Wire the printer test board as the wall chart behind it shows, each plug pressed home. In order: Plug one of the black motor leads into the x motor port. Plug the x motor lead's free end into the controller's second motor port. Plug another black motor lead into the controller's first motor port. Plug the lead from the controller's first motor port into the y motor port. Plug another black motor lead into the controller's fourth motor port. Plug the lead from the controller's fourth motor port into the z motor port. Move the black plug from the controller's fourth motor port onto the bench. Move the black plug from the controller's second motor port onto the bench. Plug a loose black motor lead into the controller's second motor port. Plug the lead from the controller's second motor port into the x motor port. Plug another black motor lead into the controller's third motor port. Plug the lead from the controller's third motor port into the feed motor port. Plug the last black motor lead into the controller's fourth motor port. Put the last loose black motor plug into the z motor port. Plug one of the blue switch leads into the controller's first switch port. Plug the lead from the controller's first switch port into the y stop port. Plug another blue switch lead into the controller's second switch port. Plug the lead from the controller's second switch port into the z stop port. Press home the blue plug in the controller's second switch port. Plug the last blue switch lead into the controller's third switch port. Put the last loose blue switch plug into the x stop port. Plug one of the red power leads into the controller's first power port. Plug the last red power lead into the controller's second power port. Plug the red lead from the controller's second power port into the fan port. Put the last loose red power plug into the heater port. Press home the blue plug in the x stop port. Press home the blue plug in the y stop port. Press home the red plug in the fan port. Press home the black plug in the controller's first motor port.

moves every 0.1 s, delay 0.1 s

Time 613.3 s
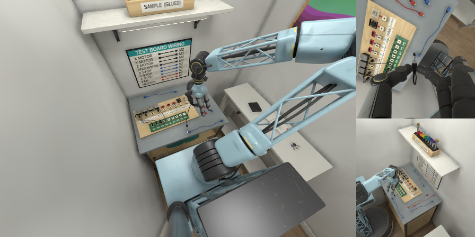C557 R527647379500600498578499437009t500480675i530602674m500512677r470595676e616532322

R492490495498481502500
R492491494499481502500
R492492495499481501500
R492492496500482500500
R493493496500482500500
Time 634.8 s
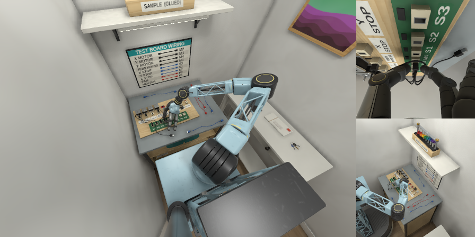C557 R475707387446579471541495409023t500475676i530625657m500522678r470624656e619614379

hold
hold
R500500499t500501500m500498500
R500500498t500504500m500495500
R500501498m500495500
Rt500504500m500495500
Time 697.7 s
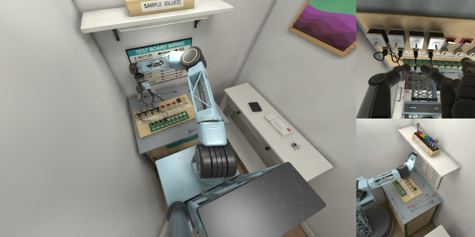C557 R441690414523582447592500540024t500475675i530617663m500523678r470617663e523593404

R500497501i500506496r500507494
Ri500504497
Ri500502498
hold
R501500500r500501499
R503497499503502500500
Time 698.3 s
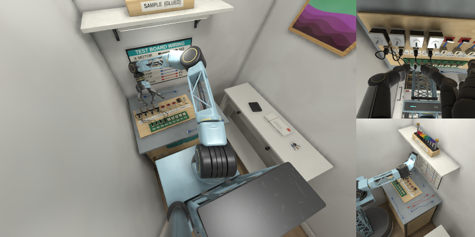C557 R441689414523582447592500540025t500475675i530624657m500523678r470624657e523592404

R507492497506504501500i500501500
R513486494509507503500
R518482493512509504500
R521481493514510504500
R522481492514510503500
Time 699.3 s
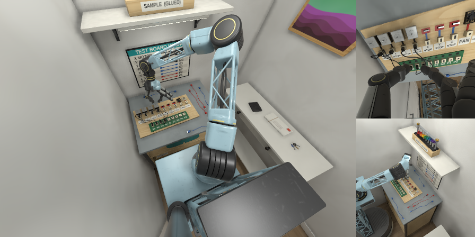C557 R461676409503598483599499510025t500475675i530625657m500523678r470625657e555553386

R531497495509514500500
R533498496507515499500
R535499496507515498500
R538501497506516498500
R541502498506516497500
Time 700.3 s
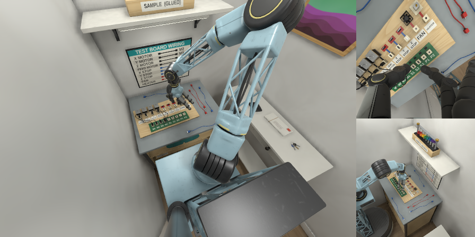C557 R500676406505600505591498458025t500475675i530625657m500523678r470625657e567528360

R546500497506516497500
R546499496506516497500
R545498494507515496500
R544501493507512493500
R544505493508510490500
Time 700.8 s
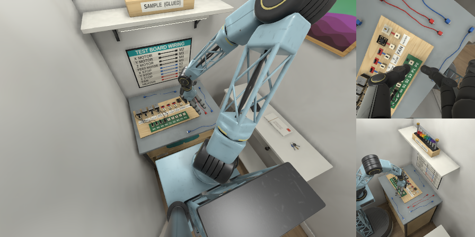C557 R527677404515598515574500433025t500475675i530625657m500523678r470625657e564516344

R547509493508509489500
R549511492508508489500e489498502
R550514493508508489500
R549517495508509488500
R547519494508509488500e507516524
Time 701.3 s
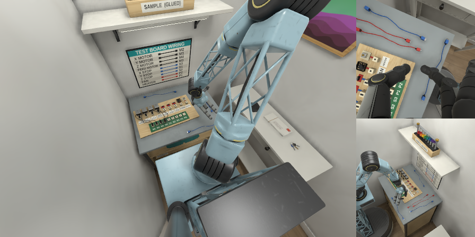C557 R550683401532592524564498423025t500475675i530625657m500523678r470625657e560515344

R547518492509509488500
R547520490509509489500
R544523490509508489500
R542524490508508488500
R540525489508508488500
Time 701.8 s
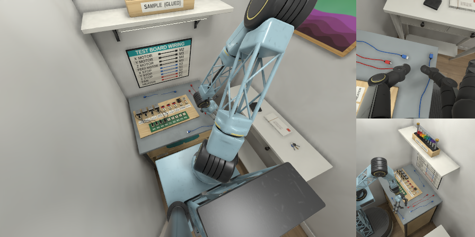C557 R574693397552580530551499414025t500475675i530625657m500523678r470625657e566525357

R536527490507507487500e501545548
R532531490506506487500e481549553
R526533491505505488500e479553552
R522532491505504489500
R518526492504504491500
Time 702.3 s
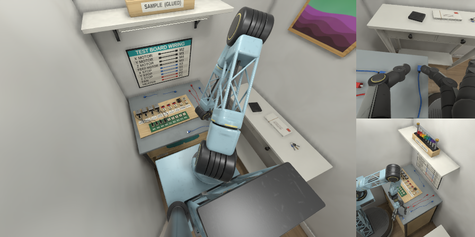C557 R593709391571563531540500408025t500475675i530625657m500523678r470625657e566553384

R513518495503503493500
R506509498
R502504499500500498500
hold
hold
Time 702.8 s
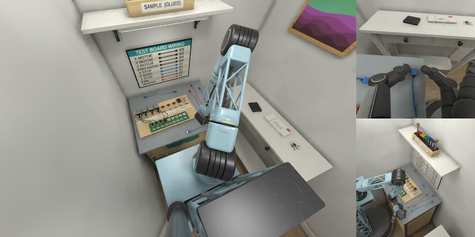C557 R597714390576558531538500407025t500475675i530625657m500523678r470625657e565562390

hold
hold
R498506501501500501500
R497511501t500503500i500498501m500495499r500498502
R497513501501500501500t500500501i500499500m500500501r500500501
R498511501t500502500i500499500m500496499r500499501
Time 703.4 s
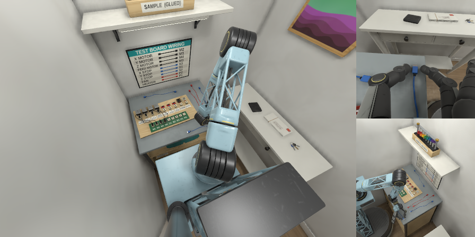C557 R596717390575558531538501407022t500476675i530623658m500521677r470624657e565565391

R499508501t500500501i500502499m500500501r500500499
R500506500t500504499i500501500m500495498r500500499
Rt500508497i500495505m500488496r500499501
Rt500513495i500492507m500481492r500496503
R500503499499500501500t500516494i500491508m500480491r500494505
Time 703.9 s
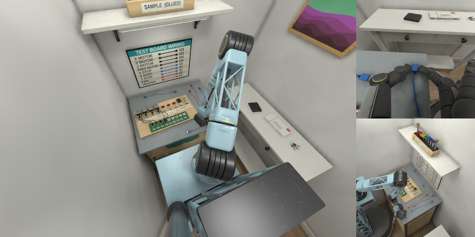C557 R595719391575557532538503407011t500478675i530620661m500512675r470618663e566569393

Rt500516494i500491507m500483493r500493505
Ri500492506r500495503
R501503499i500495504r500497502
Rt500516494m500483492r500494504
Ri500499501r500493504
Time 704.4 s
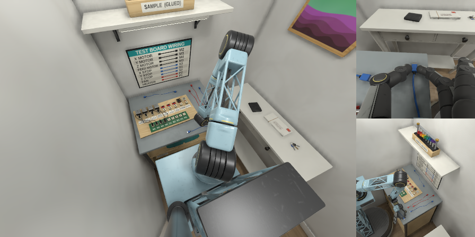C557 R595719391575558533538503407009t500479675i530609670m500512675r470609670e566569393

Rr500496503
R501500499r500497501
R500497499
R499492499m500482492r500502498
R496487500t500510497i500501499m500488496r500507496
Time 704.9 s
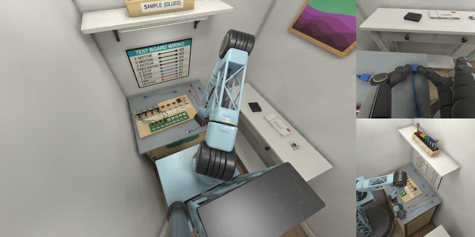C557 R595719390575558532538503407009t500480674i530607671m500513675r470599676e566568393

R494482501497499502500t500505499m500495498
R493479503496499505500i500501499m500494498
R495485502497500504500t500506498i500503498m500492496
R498494500
Rt500508497m500489495
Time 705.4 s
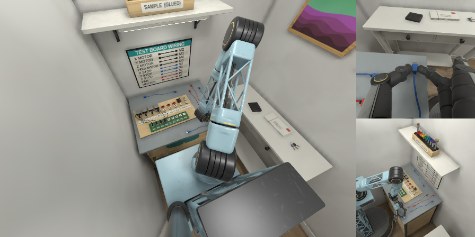C557 R593711391572563530538500408010t500480675i530603673m500514676r470607671e565555386

Rt500505498m500493497
hold
hold
R498494502499501503500m500492497
R496486504498502506500e507473478
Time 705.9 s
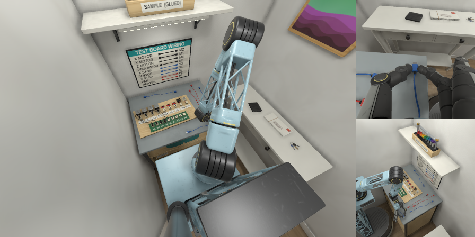C557 R592710391571564529538500407011t500480675i530604673m500514676r470607671e565553384

R493477505496502509500t500506498m500490496r500501499e519460462
R491473506495503512500t500507498e521453452
R490469506494504514500t500509497m500487495
R488468505494504515500t500510497m500484494
R486468505494503516500t500512496m500482492
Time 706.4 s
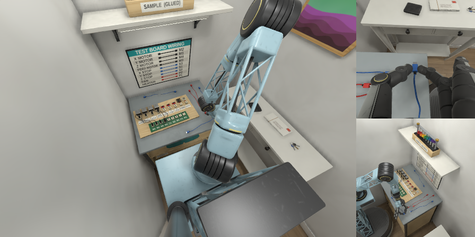C557 R587697394558579519532499405010t500481675i530604673m500514676r470603673e569530362

R485468505494503516500t500513495m500479491
R484469504494501515500t500514494m500478490
R481470503495499514500t500515494e497473457
R479471501495498514500
R479472500495498514500
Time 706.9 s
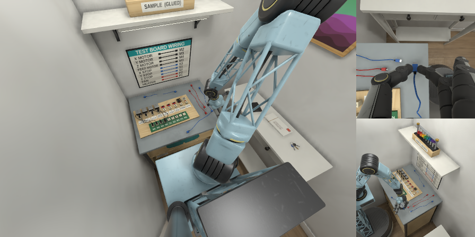C557 R578681395537592511531498405009t500481675i530604673m500513676r470603674e566514338

R478473499495498513500
R479473497494498513500
R480474496494497514500
R480476495494496514500
R479477494495494512500
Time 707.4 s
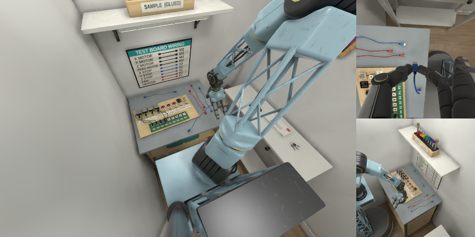C557 R566668393516599503536497407009t500481675i530604673m500513676r470603674e568507322

R477478493495490509500
R477477492496487506500
R478477493497485504500
R480478494497484504500
R480481494497484504500e499497484
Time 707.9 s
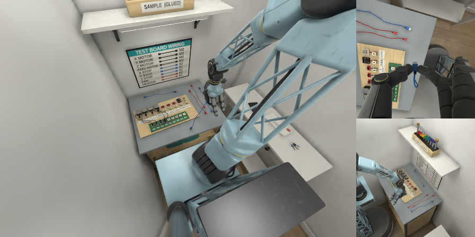C557 R556657390507600500554496416009t500481675i530604673m500513676r470603674e566504312

R481483494497484503500e506499486
R482484493497484503500e511500488
R482484493497484503500e515501490
R484485494497484503500m500477489e521504492
R485486495497485503500e527507495
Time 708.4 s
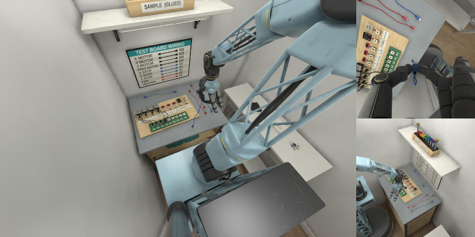C557 R546647386503600496578496438009t500481675i530604673m500513676r470603674e569503304

R487489495497485503500e533510497
R488491495498485503500e537512500
R489492494499484502500e538514501
R490493494499484501500e538515503
R490494494500484500500e537517506
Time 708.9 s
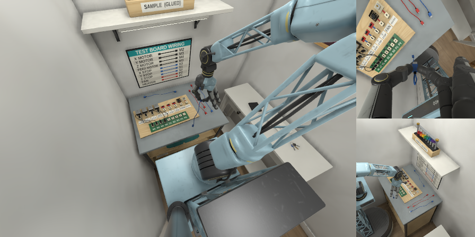C557 R540642383501600494591497459009t500481675i530604673m500513676r470603674e582507303

R491495495500484500500e538519508
R492495495500484500500e538521510
R492495496500485500500e535522512
R495496498500491500500
hold
